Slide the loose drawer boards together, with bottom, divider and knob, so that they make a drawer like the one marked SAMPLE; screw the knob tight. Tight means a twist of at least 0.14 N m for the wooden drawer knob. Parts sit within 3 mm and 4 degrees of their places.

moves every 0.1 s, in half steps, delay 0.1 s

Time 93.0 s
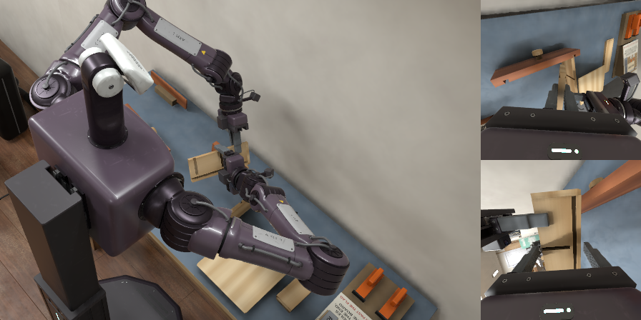C552 R522804486461550577522586455090e571737367 L535801494523586455539450423011e448704526

R509482473
R519474458
R519472456 L491500502502498503500
R513478465 L483500508508494507500
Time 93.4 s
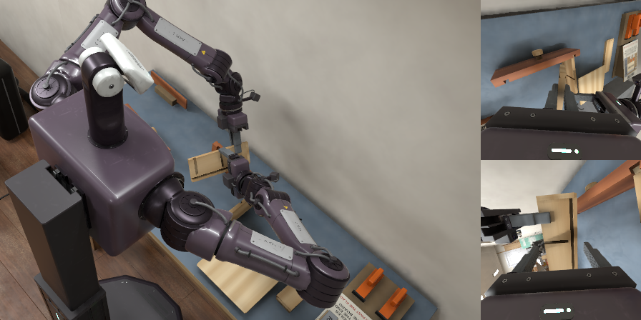C552 R526800479461550577522586455090e570734359 L534801494522587455540450423011e448704526

R507486480 L470502517517488512500
L456502531526482521500e503478490
L445504537532478526500
R496500501 L441504537538474527500
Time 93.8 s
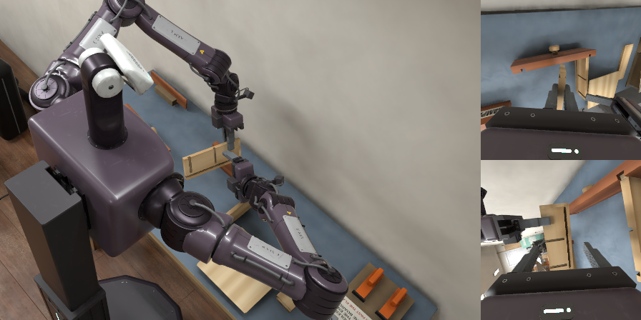C552 R528797475461550577522586455090e567732353 L527802499515594471553467422011e448700524

R496500498501500502500 L442506536538476524500
L450508530532480519500
L466512521522486513500e518504491
L481516512510492507500e516520501
